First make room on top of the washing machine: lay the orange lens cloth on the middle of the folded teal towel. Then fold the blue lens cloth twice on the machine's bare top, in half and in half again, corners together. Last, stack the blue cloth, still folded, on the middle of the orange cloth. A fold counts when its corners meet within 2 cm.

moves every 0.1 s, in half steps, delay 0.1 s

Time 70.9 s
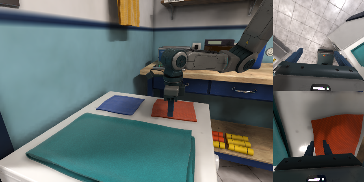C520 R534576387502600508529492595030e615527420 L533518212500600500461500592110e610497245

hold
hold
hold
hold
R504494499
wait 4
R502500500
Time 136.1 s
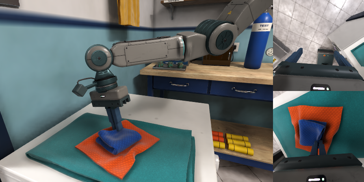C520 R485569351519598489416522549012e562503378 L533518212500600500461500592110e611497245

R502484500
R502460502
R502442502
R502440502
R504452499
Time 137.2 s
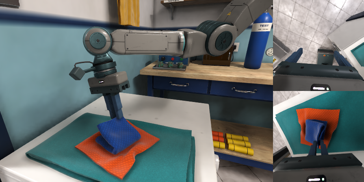C520 R485559351519597489416522549013e563503380 L533518212500600500461500592110e611497245

R502524502
R500534502
R500532500500500502521
R500522500
hold
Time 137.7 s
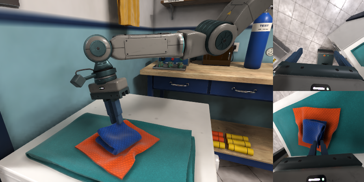C520 R485564351519597489416522549013e562503379 L533518212500600500461500592110e611497245

hold
hold
hold
R502494500
R502478500
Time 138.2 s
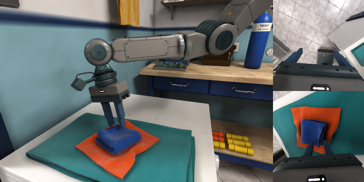C520 R485566351519598489415522549034e563503379 L533518212500600500461500592110e611497245

R502460500
R502452502
R504456501
R504470501
hold
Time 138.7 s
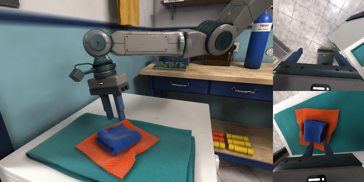C520 R485559351519598489415521549034e563503380 L533518212500600500461500592110e611497245

hold
hold
R517482525494502503515
R534466550489504506533
R550454576483504509500
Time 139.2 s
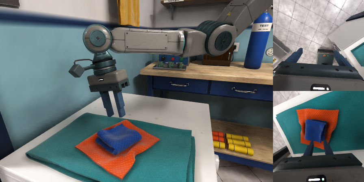C520 R485557352518598488415522549034e563504381 L533518212500600500461500592110e610497245

R558446586480504510540
R561442592480504510526
R562442590480504510524
R559444584480504510500
R556448579482504510509
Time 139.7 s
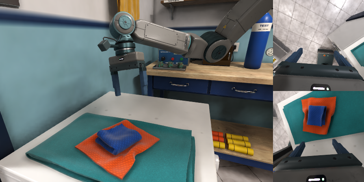C520 R496546370510596475415521549102e576513408 L533518213500600500461500592110e611497245

R548454566483504507500
R537462552487502505500
R525476532
R513486514496500501500
hold
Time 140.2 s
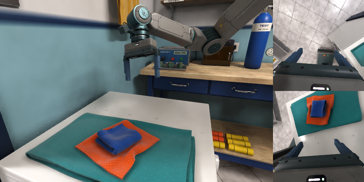C520 R505538383504593465415522549110e586508434 L533518213500600500461500592110e610497245

hold
hold
hold
hold
hold
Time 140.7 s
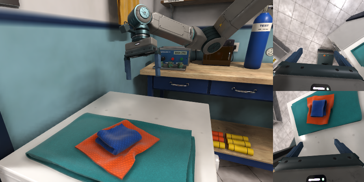C520 R506537383504593464415522548110e586508435 L533518212500600500461500592110e610497245

R504498499
hold
hold
hold
R504496499
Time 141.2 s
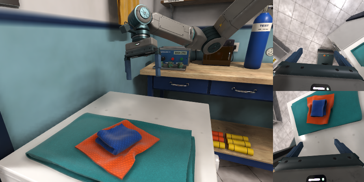C520 R506538384504593464415522548110e586508435 L533518212500600500461500592110e610497245

hold
hold
hold
hold
hold
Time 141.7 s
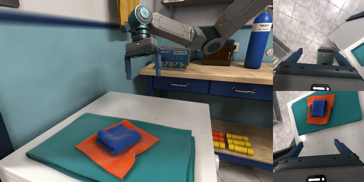C520 R506538384504593464415522548110e586508435 L533518212500600500461500592110e610497245

hold
hold
hold
hold
hold
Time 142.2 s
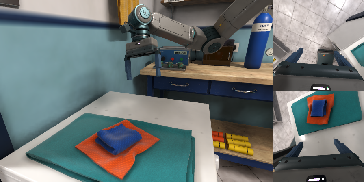C520 R506538384504593464415522548110e586508435 L533518212500600500461500592110e610497245

done
